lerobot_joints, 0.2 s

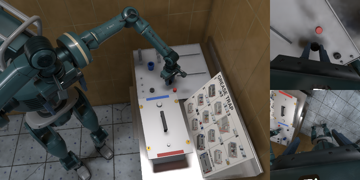R joints 133 3 -79 67 -52 115 -103, 351 29 562, 0 0 -100, 0 -100 0, 110. L joints 41 92 -74 86 95 -57 -14, 306 594 46, 0 0 -100, -11 -99 0, 29. Torso joints 494. Base. Camera 794 -47 1144, -45 34 -83, 69 72 -7
{"right_j1.pos": 132.7, "right_j2.pos": 3.4, "right_j3.pos": -79.2, "right_j4.pos": 67.5, "right_j5.pos": -52.1, "right_j6.pos": 115.0, "right_j7.pos": -102.9, "right_grip.pos": 100, "left_j1.pos": 40.6, "left_j2.pos": 92.3, "left_j3.pos": -74.1, "left_j4.pos": 85.6, "left_j5.pos": 95.1, "left_j6.pos": -56.6, "left_j7.pos": -14.1, "left_grip.pos": 26, "t1.pos": 493.6, "forward.pos": 0.0, "left.pos": 0.0, "turn_left.pos": 0.0}

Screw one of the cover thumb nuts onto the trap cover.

{"right_j1.pos": 132.7, "right_j2.pos": 3.4, "right_j3.pos": -79.2, "right_j4.pos": 67.5, "right_j5.pos": -52.1, "right_j6.pos": 115.0, "right_j7.pos": -102.9, "right_grip.pos": 100, "left_j1.pos": 45.8, "left_j2.pos": 96.8, "left_j3.pos": -72.6, "left_j4.pos": 89.9, "left_j5.pos": 95.7, "left_j6.pos": -63.2, "left_j7.pos": -13.4, "left_grip.pos": 0, "t1.pos": 493.6, "forward.pos": 0.2, "left.pos": 0.1, "turn_left.pos": 0.0}
